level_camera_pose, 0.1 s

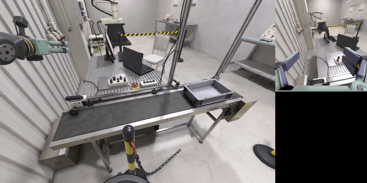R -387 133 490, -14 25 96, 99 8 13, 120. Base. Camera 581, 0 63 78, 100 0 0
R403533372486525596599508513120 B500500500

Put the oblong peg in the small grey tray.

R403533372485525596599509513120 B498469513
